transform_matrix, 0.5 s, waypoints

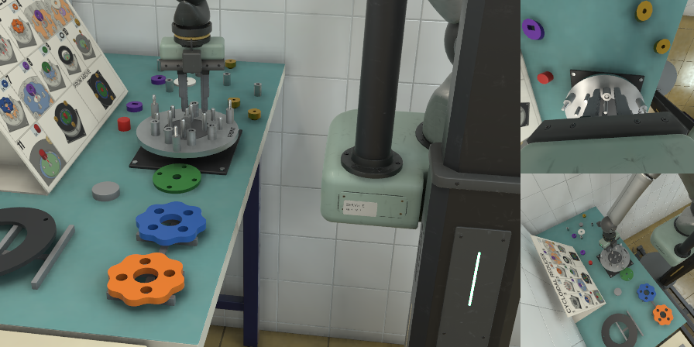R 183 470 63, -1 0 -100, 18 -98 0, 25. Camera -1028 182 614, 86 12 -49, 14 -99 1
matrix: 0.984 0.176 -0.005 0.183 0.176 -0.984 -0.001 0.470 -0.005 0.000 -1.000 0.063; gripper: 0.025

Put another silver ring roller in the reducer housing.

matrix: 0.984 0.177 -0.005 0.186 0.177 -0.984 -0.001 0.472 -0.005 0.000 -1.000 0.096
